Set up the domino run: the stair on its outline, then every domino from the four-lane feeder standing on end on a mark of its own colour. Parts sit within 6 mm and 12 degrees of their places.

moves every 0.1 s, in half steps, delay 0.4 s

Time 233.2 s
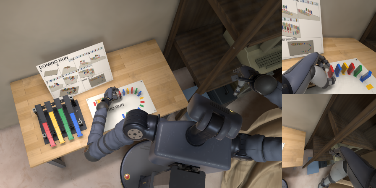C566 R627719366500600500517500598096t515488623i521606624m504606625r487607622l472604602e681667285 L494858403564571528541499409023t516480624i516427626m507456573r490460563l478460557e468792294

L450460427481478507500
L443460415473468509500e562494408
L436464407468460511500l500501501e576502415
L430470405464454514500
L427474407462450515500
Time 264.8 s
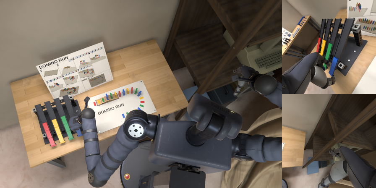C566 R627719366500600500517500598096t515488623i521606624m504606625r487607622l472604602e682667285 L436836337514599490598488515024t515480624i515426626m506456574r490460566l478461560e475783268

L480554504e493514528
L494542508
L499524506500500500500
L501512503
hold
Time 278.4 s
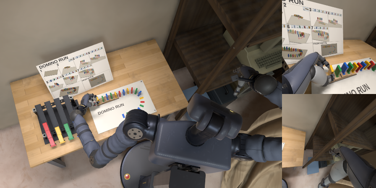C566 R627719366500600500517500598096t515488623i521606624m504606625r487607622l472604602e681667285 L459852387564571528540500408010t515471624i515436625m507456563r490458556l478458551e475795287

L504516502499498502500
L502514501
L502514501
hold
L500504500
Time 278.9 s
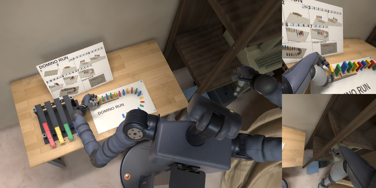C566 R627719366500600500517500598096t515488623i521606624m504606625r487607622l472604602e681667285 L460854388564571528540500409010t515471624i515436625m507456563r490458556l478458551e476795288

hold
hold
Lt500493498i501507498r500499500
Lt500498500i500502500r500499500
Lt500501500i500499500r500501500
Lt500502500i500497500r500501500
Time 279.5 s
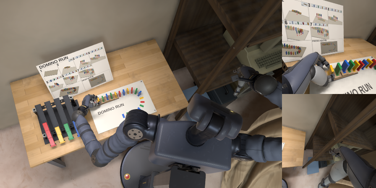C566 R628719366500600500517500598096t515488623i521606624m504606625r487607622l472604602e681667285 L460856388564572529541500409012t516472624i515436626m507456563r490457556l478458551e477796289

Lt500503500i500497500
Lt500505500i500494500m500500501r500500501l500500501
Lt500506500i500493500m500501505r500500503l500502504
Lt499504500m500500506r500501503l500501503
Lm500500506r500501507l500501504
Lt499501500m499500506r500501505
L500496500r500500504l501502504
L498488499m500500503r500500502
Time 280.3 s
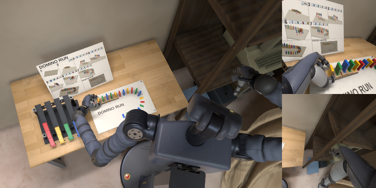C566 R627719366500600500517500598096t515488623i521606624m504606625r487607622l472604602e681667285 L460857388564572528541500409021t516478624i515428626m507456566r490458558l478459553e477796289

L495476497r500500502l501501503
L491460496m500500501
L486446487498498499500
L479438465492490503500
L470440446484482506500
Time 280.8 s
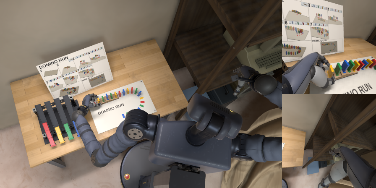C566 R627719366500600500517500598096t515488623i521606624m504606625r487607622l472604602e681667285 L460855388564572528541500409023t515479624i516427626m506456573r490460565l478461558e476795287

L466446433476472508500
L463454429468464511500
L461460428465460512500e505454443
L459466429465460512500e532490460
L455474427465460512500e545518480
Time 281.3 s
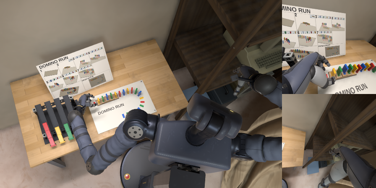C566 R627719366500600500517500598096t515488623i521606624m504606625r487607622l472604602e681667285 L454840379558576528550493414023t515479624i516427626m506457574r490460566l479461559e471783272

L450482427463458513500e534518490
L449488427463458513500e513504495
L445492429463458513500e510514507
L442498430463458513500e505520518
L443504435464460511500
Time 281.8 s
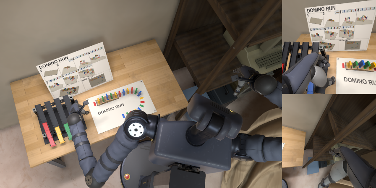C566 R628719366500600500517500598096t515488623i521606624m504606625r487607622l472604602e681667285 L441831359539590519579478443023t515479624i516427626m506457574r490460566l479461559e478780262

L440508436464460511500
L437514437461458512500
L435522440461458512500
L436528445463460513500
L434534448464460511500
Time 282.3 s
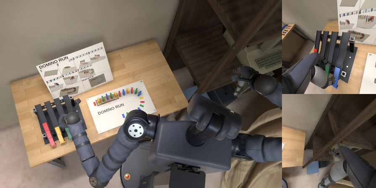C566 R628719366500600500517500598096t515488623i521606624m504606625r487607622l472604602e681667285 L425830339523597500596478486023t515479624i516427626m506457574r490460566l479461559e477781265

L436542454466464510500
L439552462473472509500
L449558473480480506500e472506549
L469558490e483508541
L488552503497496501500e495512529
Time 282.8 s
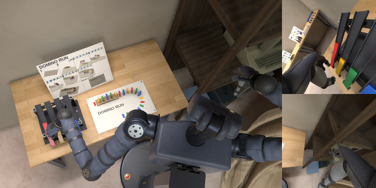C566 R627719366500600500517500598096t515488623i521606624m504606625r487607622l472604602e682667285 L407836323516595474596492529023t515480624i516427626m506457574r490460566l479461559e467782276

L497536505
L500520504
hold
hold
Lt500498500i499502500
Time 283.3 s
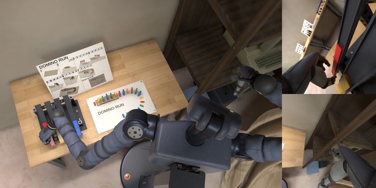C566 R627719366500600500517500598096t515488623i521606624m504606625r487607622l472604602e682667285 L397849318516592465591500541023t515480624i516427626m506457574r490460566l479461559e463784285

Lt500495500i499505500
Li500505500
Lt500496500i500506500
Lt500496500i500506500
Lt500496500i500506500
Lt500496500i501506500
